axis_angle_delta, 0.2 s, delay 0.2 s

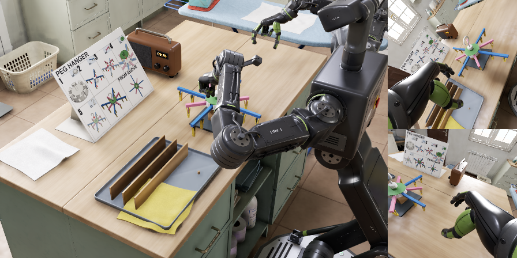R 443 -361 213, 0 42 -91, 100 8 4, 72, tips 15 3 124, 24 90 125, 6 91 125, -9 40 66, -21 39 60. L 382 183 265, 0 1 -100, -82 57 0, 72, tips 15 -3 124, 24 -91 125, 7 -90 125, -10 -40 66, -21 -39 59. Base. Camera -228 1393 1162, 40 -69 -60, -87 -50 0

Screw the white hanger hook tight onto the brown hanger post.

done
